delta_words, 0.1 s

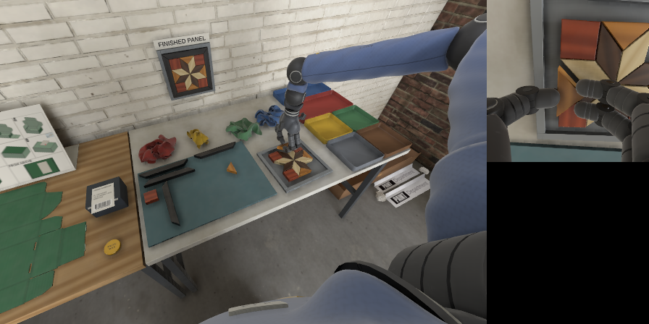R 196 675 707, 0 100 -1, 45 -1 -89, 18, tips 0 -21 159, 15 19 160, -15 19 161. Camera 1529, 0 75 67, 100 0 0

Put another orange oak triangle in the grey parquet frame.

R right 3 down 7 away 2 tipaway 0 close 14t500516491i500488494m500487494
